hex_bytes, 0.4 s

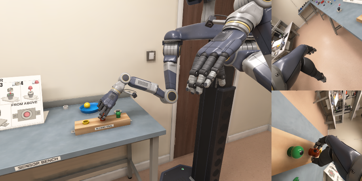R -187 372 770, -55 83 8, -14 0 -99, 33, tips 15 22 124, 24 68 125, 6 70 125, -10 40 66, -21 39 60. L 189 105 394, 0 100 0, 90 0 43, 96, tips 15 12 123, 21 -106 124, 4 -106 125, -13 -107 122, -28 -104 102. Base. Camera 439, -1 29 96, 100 2 0

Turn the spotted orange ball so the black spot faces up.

800800800800800800D538058497F47FE7F37FD7FF7D37F78017FE7DE8057FF7E1800800800800800800000800800800800800800800800800800800800800800800800800800
